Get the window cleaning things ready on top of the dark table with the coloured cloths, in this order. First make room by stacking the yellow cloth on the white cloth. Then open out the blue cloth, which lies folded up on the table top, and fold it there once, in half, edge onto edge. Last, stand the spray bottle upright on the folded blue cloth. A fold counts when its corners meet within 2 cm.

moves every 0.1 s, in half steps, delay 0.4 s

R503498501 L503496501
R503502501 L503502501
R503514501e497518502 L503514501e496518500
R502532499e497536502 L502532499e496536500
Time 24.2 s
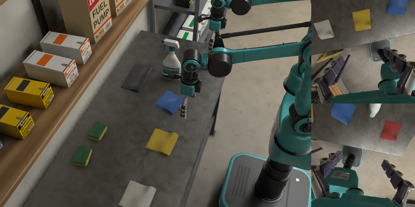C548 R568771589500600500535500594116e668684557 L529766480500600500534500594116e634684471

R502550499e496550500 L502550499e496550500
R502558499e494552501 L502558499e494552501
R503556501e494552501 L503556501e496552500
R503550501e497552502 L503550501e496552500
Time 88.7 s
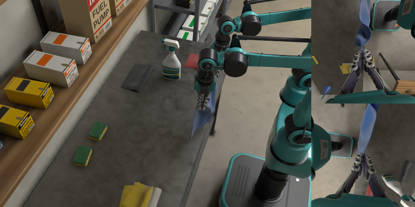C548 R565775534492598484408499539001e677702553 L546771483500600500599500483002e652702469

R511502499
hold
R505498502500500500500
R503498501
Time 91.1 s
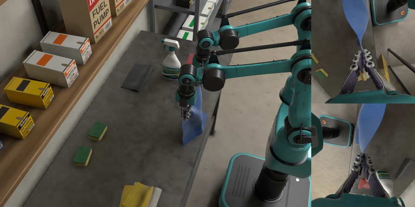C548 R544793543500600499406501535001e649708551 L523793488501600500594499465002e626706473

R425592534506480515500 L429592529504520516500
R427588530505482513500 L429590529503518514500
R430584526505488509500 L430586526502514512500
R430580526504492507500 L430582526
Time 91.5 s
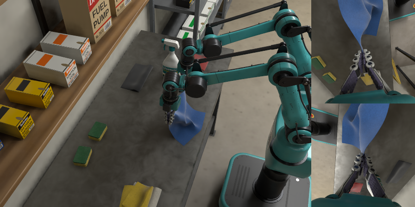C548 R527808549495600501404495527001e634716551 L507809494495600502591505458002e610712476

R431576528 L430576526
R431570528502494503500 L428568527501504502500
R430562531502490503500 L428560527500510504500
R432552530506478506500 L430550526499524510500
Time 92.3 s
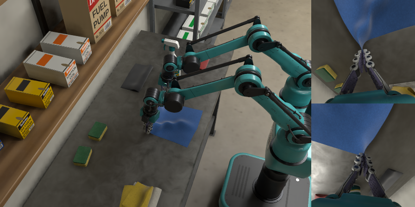C548 R501836559487599505402487512001e610738554 L481837504487599505582513445002e585732482

hold
L499496503
hold
R503496501
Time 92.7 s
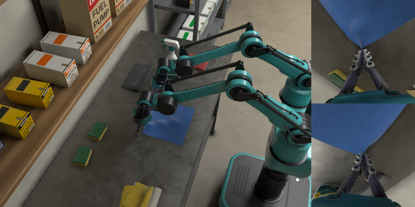C548 R492841562481598507402482493001e605745555 L471842507482598507570518431002e579739484

hold
hold
hold
R504496502
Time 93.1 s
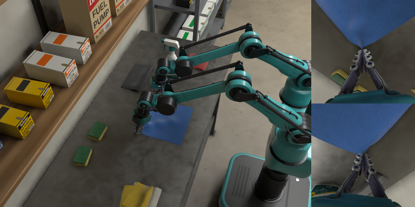C548 R492841562481598507402481491001e605745555 L471842508480598507568519430002e579739484

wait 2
L503496501
R503494501 L503494501
R509478500 L511480499
R520458498 L520460495
R534438495500504500500 L537438493500500500500
R547426489498508501500 L551422492502496499500
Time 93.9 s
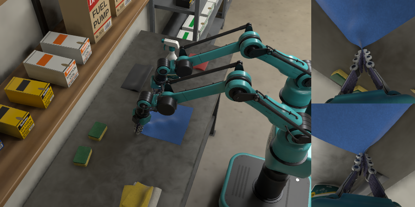C548 R492841562481598507402481491001e605745555 L471842507481598507568519430002e579739484

R557428484495522503500 L565422488503478498500
R564438482492538502500 L574430485507458496500
R571454480490548503500 L584448482511442496500
R578468479489552504500 L591466478513436495500
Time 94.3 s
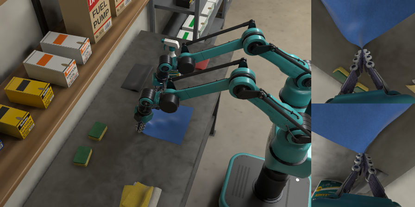C548 R496833561481598507402481493001e610737555 L476833506481598508569519430002e585732483

R586486477490544503500 L595488476510452497500
R592500475494532501500 L599506476505474497500
R590516476496518500500 L599522476
R587530478497510499500 L596532475501496497500
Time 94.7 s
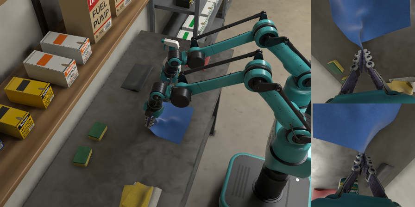C548 R508824558480598507404479519001e621726553 L490824503480598508587521455002e598720480

R577536482497512499500 L587538478501490497500
R569538484496520500500 L572538482502480496500
R553534488493536499500 L553534488507464496500
R539530492489550501500 L538528490510448494500
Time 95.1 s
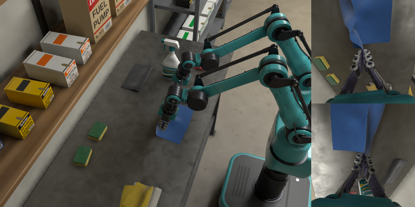C548 R523826553479598507409478534001e631718552 L507827498480598508592522466002e608713477

R528526496488560502500 L527526494513438495500
R524526498486564503500 L523524496513434495500
R522528499486562503500 L521526497513434495500
R521528497487560505500 L521524497513436495500
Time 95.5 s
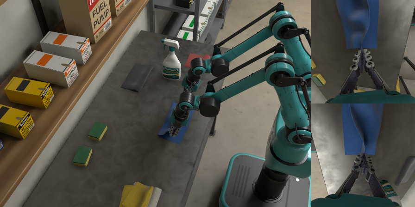C548 R533833551480598507417479552001e633716551 L517834495480598508597521485002e611712477

R517522497490550503500 L517522497510446497500
R512516498492540502500 L512516498507460496500
R507508501496524500500 L508508498503476498500
hold
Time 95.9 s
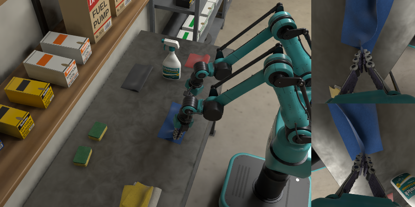C548 R537839550480598506443483580001e632717550 L521839495480598508595517526002e609712477

hold
hold
R503496501
hold
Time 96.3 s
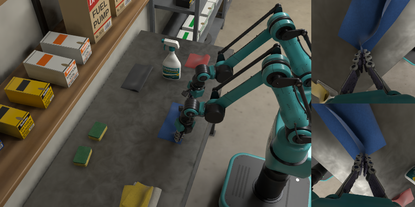C548 R538841550480598507458485590001e631718550 L522842494480598507589515543002e608713477

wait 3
R509496500 L502496499
R513498499 L502498496
R518498499 L502498495
R515498498500500500521 L502498495500500500521
R510496501 L502496495
R507496505500500500539 L502494495500500500539
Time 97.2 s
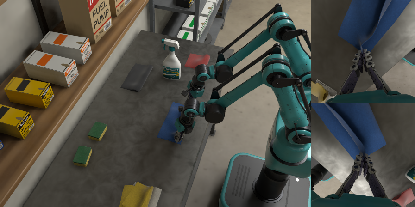C548 R539841550480598507458485590001e632717550 L522842494480598507589515544002e608713477

R508494507 L502492492
R512490509498500501514 L503488489500500500509
R513474511 L505472485
R517456513500500500510 L503450485500500500514
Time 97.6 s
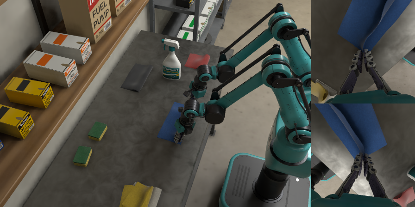C548 R541841550480598507458485590020e633717550 L522842493480598507589515543025e608713476

R528434521498500501500 L500428488506506499500
R542416529494500501513 L494414494512514498525
R557410539486500503500 L483410503522528494500
R568412547481500504511 L475412509531540489522
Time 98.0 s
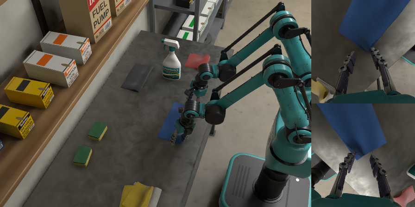C548 R542839551480598506458486590049e636714551 L522839491481598507589514543049e611711475

R572424549480500505500 L474428515532540491500
R567436545480500505504 L478444515527534491500
R554452534484500504500 L487466510
R537466525489500504500 L496482505508510498500
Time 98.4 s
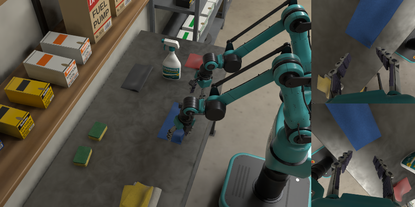C548 R550825556479598501458490590071e652707554 L520825490485597518593508535085e617709472

R521480513
hold
R504496502
hold
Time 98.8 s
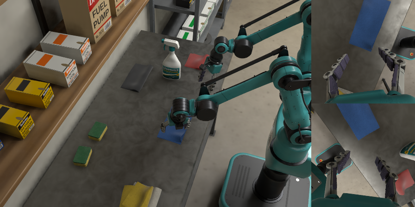C548 R560815563476597491459499591081e667704555 L517816492494594533598500518093e614710470

hold
R517494506499486503500 L508512514498498501475
R531490510496470505500 L517530530495494498460
R547486517493456508500 L528556549490490499460
